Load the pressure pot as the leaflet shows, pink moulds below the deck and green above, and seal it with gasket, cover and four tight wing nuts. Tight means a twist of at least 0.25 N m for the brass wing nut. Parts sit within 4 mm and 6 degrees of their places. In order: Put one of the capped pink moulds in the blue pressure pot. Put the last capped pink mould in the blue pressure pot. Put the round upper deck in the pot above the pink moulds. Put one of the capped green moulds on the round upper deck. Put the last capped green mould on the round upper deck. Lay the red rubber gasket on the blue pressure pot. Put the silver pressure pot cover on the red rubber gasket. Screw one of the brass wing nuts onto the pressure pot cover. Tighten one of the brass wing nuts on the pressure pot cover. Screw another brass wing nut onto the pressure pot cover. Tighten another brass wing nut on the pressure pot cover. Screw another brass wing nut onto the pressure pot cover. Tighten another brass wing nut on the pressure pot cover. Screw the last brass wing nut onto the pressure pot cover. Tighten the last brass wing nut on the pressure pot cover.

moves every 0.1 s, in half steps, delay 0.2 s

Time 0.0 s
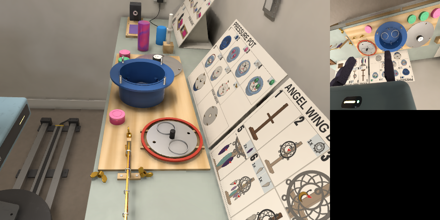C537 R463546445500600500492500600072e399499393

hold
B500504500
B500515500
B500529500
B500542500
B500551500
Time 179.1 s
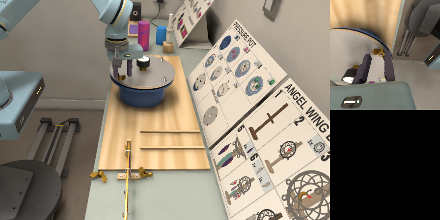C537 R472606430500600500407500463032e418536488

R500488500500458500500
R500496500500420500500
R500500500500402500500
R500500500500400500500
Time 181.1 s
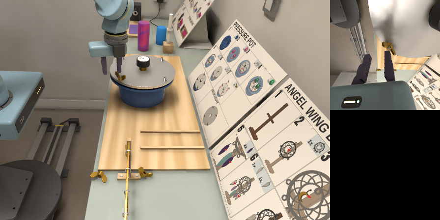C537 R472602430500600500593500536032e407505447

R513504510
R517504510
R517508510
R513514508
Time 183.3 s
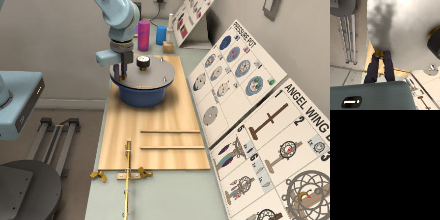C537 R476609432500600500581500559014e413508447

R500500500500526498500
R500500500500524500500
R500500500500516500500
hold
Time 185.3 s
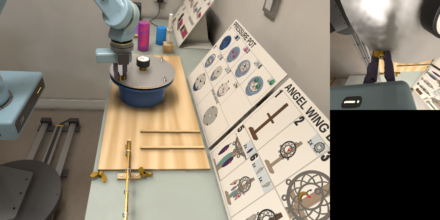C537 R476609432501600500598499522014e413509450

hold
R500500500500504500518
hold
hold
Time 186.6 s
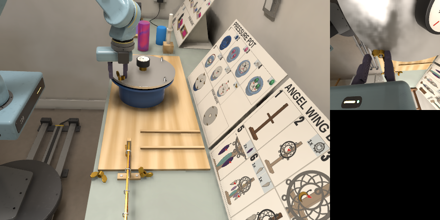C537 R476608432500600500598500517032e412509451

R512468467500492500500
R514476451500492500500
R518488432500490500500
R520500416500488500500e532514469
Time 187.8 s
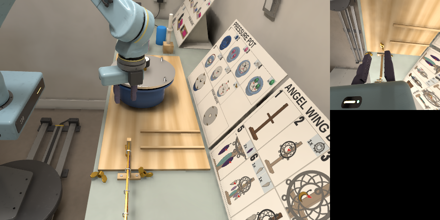C537 R487602391500600500591500541032e426515429

R504556464
R501558474498500500500
R500556484
R501554492
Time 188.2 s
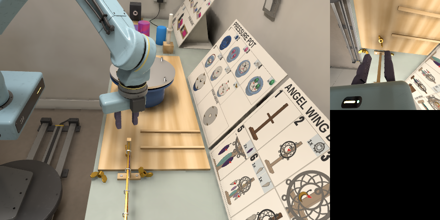C537 R489613379501600501590499543032e433522422

R501544494
R498534498
R498524498
R500514498
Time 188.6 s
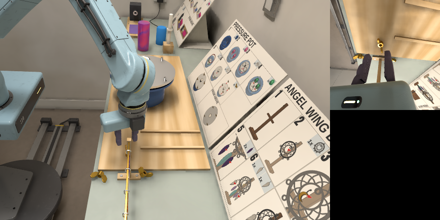C537 R490624377501600500590499543032e438527419

hold
hold
hold
R500502500
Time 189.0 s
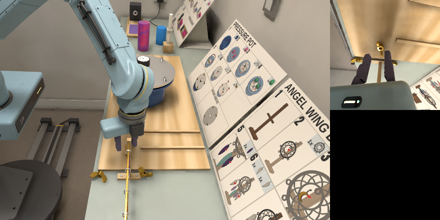C537 R490628376501600500590499543032e439529419

R500506502
R500510502
R500514500
R498516498
R498518498500498500500
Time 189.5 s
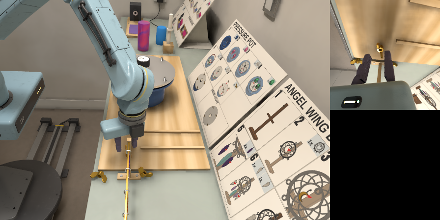C537 R490630377501600500590499543032e439529419

R500518498
R502518500
R502514500
R500510500
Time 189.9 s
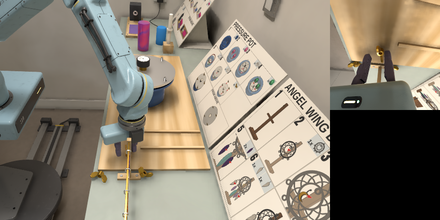C537 R489633376501600500590499544032e441531418

R500508500
R500506500
hold
hold
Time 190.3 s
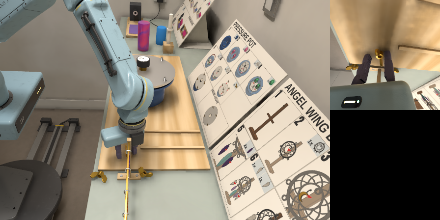C537 R490636376501600500590499544032e442532417

hold
R500500500500500500468
hold
hold
hold
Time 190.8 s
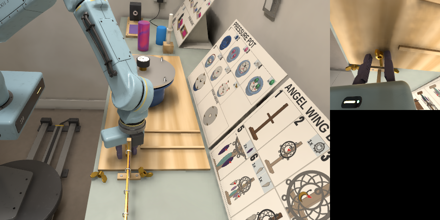C537 R490636376501600500590499544026e442532417

hold
hold
hold
hold
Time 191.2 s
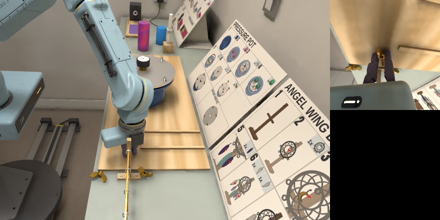C537 R490636376501600500590500544014e442532417

hold
R500492500
R500482500
R500468502
R500454502
R500438504
R499430506500498500500
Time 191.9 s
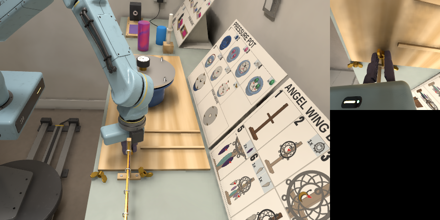C537 R489633376501600500590499544014e440530418

R501426512500492500500
R502428520500486500500
R505438531500480500500
R506444537500474502500
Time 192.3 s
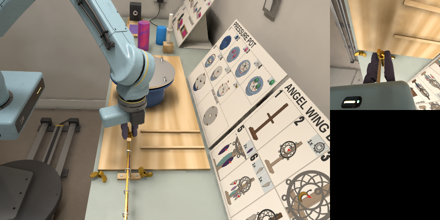C537 R489620377501600500589499545014e434523420

R507446543500468502500
R507450547500464500500
R508456549500462500500
R512462550502462500500
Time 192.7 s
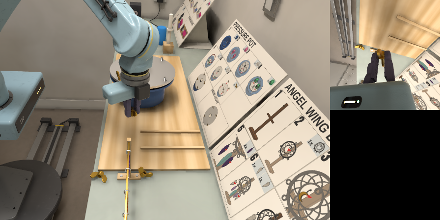C537 R490605386500600500578500562014e428517424

R516474554502462500500
R516484556500464500500
R519492559500464500500
R519496559500462500500
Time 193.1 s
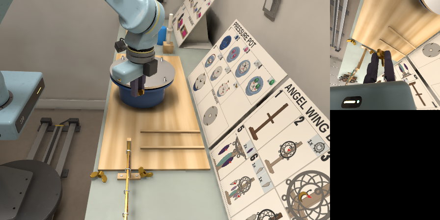C537 R493596397500600501557499582014e424513426

R519496561500462500500
R519494561500464498500
R519494561500464498500
R517494560500464500500
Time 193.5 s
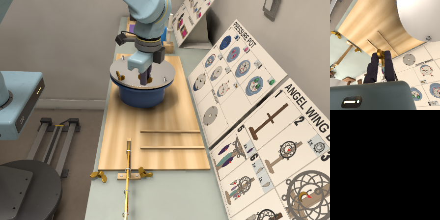C537 R497595410500600500532500595014e424513430

R517494558500462500500e507508523
R519494559500462500500e509508523
R519494559500464500500
R519494559500464500500
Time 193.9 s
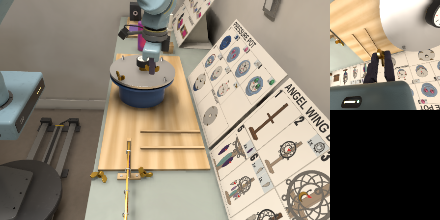C537 R500594423500600500504500600014e424514434

R517496560500464500500
R517498562500462500500
R515500560500462500500
R511500560500464500500
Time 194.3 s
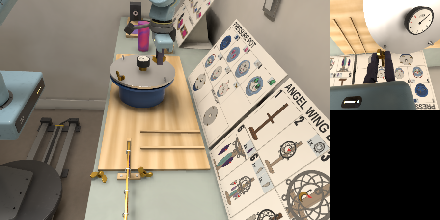C537 R504592436500600500476500597014e427516438

R506502555500464500500
R504504557502462500500
R502508557502464500500
R500506556500464498500
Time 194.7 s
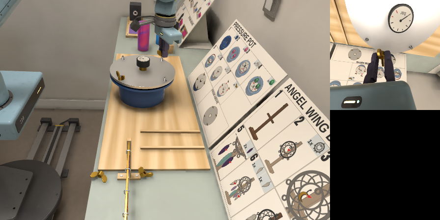C537 R507592449500600500450500587014e429519442

R500506554500462498500
R500508552500464500500
R499512546500468500500
R497514540500470500500
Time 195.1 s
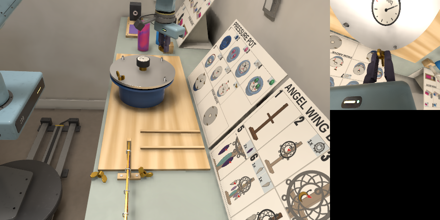C537 R507594461500600501428500569014e430520445

R499518528500474500500
R500524520500478500500
R497524510500484500500
R498522502500490500500
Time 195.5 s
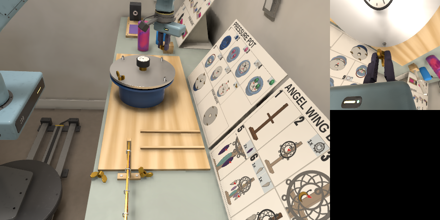C537 R506596469500600500415500553014e431523448

R500516500
R500512500500498500500
R500504500500498500500
hold
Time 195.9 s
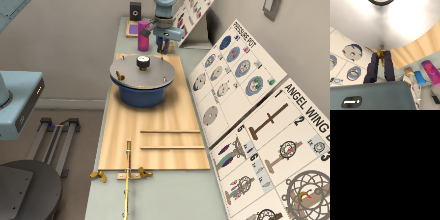C537 R506602471500600500410500543014e432524448

hold
hold
R500502498
hold
R498504500
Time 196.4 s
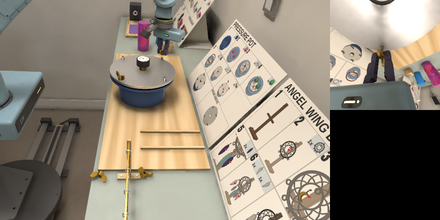C537 R506602471500600500409500542014e433524448

R498506500
R500508500
R500508500
R500508500
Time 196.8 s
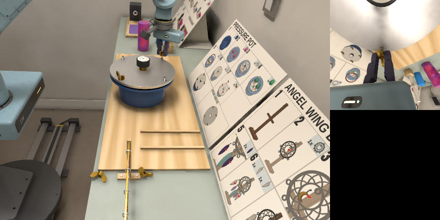C537 R506604471500600500409500543014e433524448

R500508500
R500508500
R498508500
R498508500
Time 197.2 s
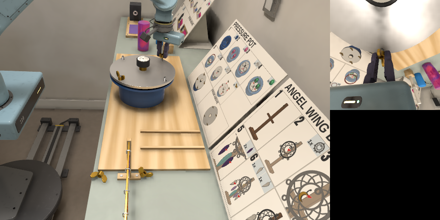C537 R506605471500600500409500542014e433525448

R500508500
R500508500
R500506500
R500504500
